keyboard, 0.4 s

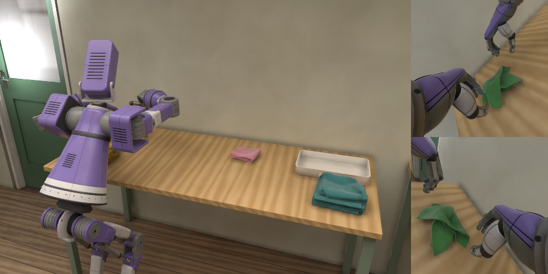R -386 774 2048, 0 100 1, -14 -1 99, 40, tips 15 19 124, 21 74 125, 4 74 126, -12 75 122. L -578 766 2036, 3 100 4, -61 5 -79, 30, tips 15 -24 125, 21 -69 125, 4 -70 125, -13 -70 122. Base. Camera 879, -1 39 92, 100 1 0

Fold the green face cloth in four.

R> d5 f22 w20 e10 z2 thumb 0 -2 0 index 0 2 0 middle 0 2 0 L> d13 f19 s1 i1 q3 l1 x1 thumb 0 -1 0 middle 0 1 0
